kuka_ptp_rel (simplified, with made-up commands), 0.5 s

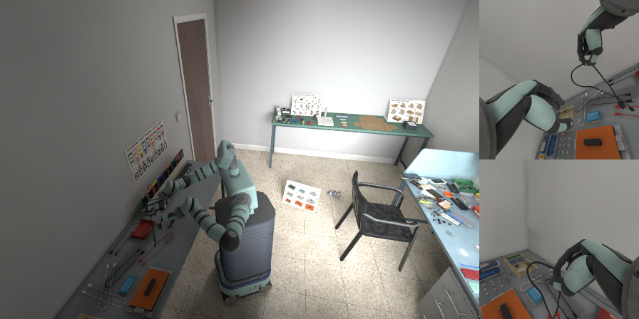R joints 80 12 -36 90 48 -90 113, 581 138 1144, 27 66 -70, 96 -14 24, 0, tips 15 32 91, 16 43 92, 6 37 54. L joints 87 88 -55 131 84 -86 97, 502 238 1146, 35 0 -94, -94 0 -35, 28, tips 13 -19 104, 17 -59 105, 3 -60 105. Torso joints 235. Base. Camera 353 1175 2147, -23 -80 -55, -96 29 -1

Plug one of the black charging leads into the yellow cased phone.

R: PTP_REL {A1 12.26, A2 -0.58, A3 6.81, A4 -7.56, A5 9.48, A6 -7.11, A7 -1.21}
L: PTP_REL {A1 0.00, A2 -0.11, A3 -0.05, A4 -0.02, A5 -0.05, A6 -0.08, A7 0.07}
